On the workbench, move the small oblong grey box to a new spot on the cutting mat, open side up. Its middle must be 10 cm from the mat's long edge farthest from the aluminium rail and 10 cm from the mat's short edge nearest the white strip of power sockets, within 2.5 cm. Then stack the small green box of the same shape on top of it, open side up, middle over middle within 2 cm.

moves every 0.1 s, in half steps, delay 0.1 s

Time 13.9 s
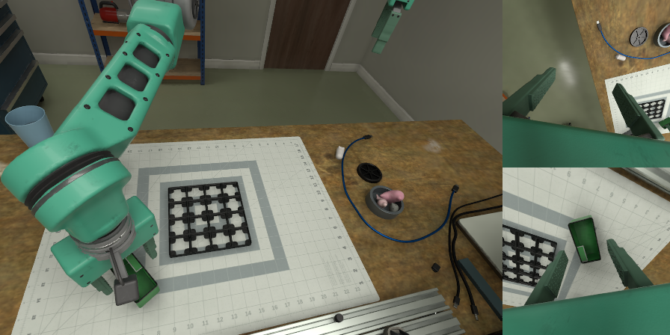C548 R463616289500600500433500426070e467538382 L592560424500600500468500405104e540532494

R506548492500500500500
R502538494
R500522498
R500510500
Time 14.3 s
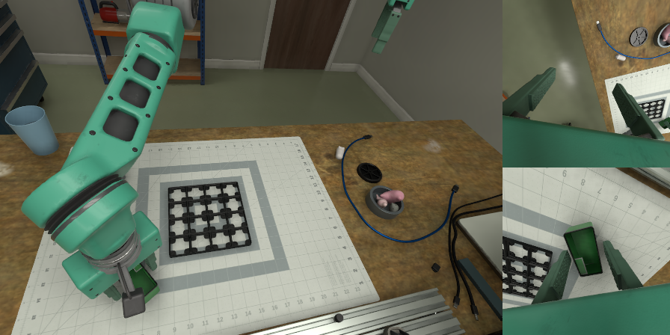C548 R464624287500600500433500426053e467537379 L592560423500600500468500405104e540532494

hold
R500500500500500500487
R500500500
hold
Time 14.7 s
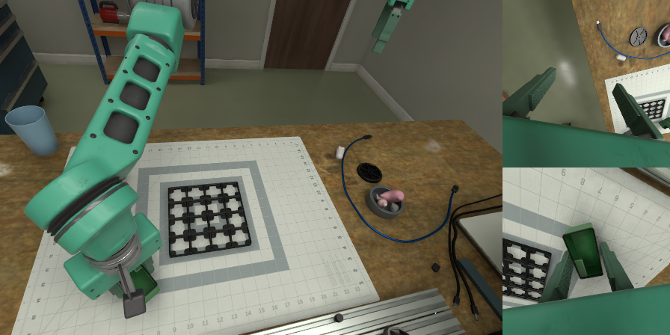C548 R464624287500600500433500426042e467537378 L592560424500600500468500405104e540532494

hold
R500498500
R500482500500500500495
R500464500
